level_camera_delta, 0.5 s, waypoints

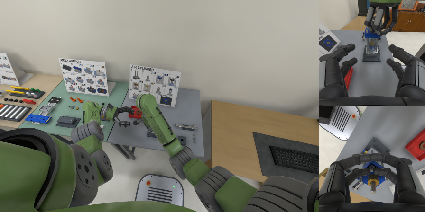R -60 682 331, 0 100 0, -52 0 85, 0, tips 18 -6 129, 18 4 129, -18 11 131, -18 -12 131. L -192 671 387, 96 26 -14, -14 0 -99, 72, tips 18 44 147, 18 -44 147, -18 -43 147, -18 44 146. Base. Camera 830, 0 81 59, 100 0 0

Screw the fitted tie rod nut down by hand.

R497500508500549501500t501514488i500477480m500472478r500527479 L500500500500500500499t500500500i500500500m500500500r500500501 B500500500
